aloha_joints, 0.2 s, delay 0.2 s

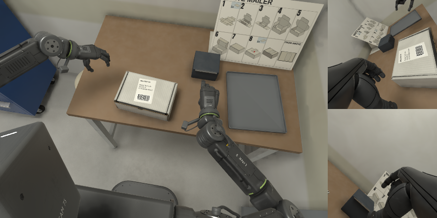R joints 9 51 -35 126 -23 -47 70, 523 -201 987, 67 6 -74, 74 7 67, 35, tips 13 7 104, 13 72 105, 6 37 63, -9 34 55, -18 33 50. L joints 70 56 -77 90 100 -47 -33, 568 207 988, 6 -9 -99, -54 84 -11, 53, tips 13 -7 105, 18 -72 106, 3 -72 105, -10 -72 102, -22 -72 93. Torso joints 783. Base. Camera 126 -112 1652, 41 6 -91, 16 -99 1
[1.215, 0.973, -1.346, 1.576, 1.752, -0.823, -0.574, 0.65, 0.013, -0.007, 0.105, 0.018, -0.072, 0.106, 0.003, -0.072, 0.105, -0.010, -0.072, 0.102, -0.022, -0.072, 0.093, 0.158, 0.882, -0.618, 2.198, -0.400, -0.824, 1.226, 0.44, 0.013, 0.007, 0.104, 0.013, 0.072, 0.105, 0.006, 0.037, 0.063, -0.009, 0.034, 0.055, -0.018, 0.033, 0.050, 0.783, 0.000, 0.000, 0.000]

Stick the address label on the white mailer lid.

done
